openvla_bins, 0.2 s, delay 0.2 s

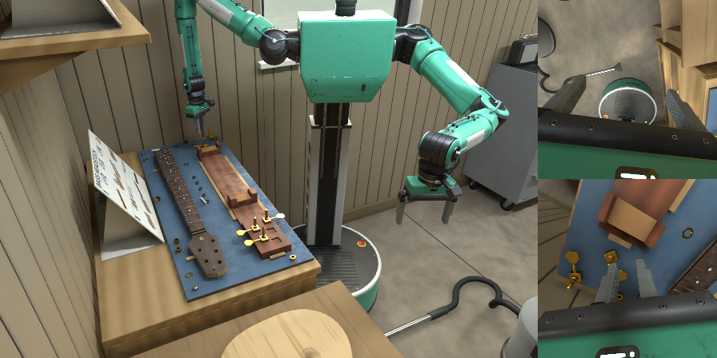R -301 -217 1715, 2 86 51, -47 46 -75, 24. L 404 105 1028, 2 85 53, -100 1 1, 110. Base. Camera 833, -2 -85 -52

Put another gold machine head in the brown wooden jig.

128 140 140 128 128 128 56 128 128 128 128 128 128 255 128 128 128
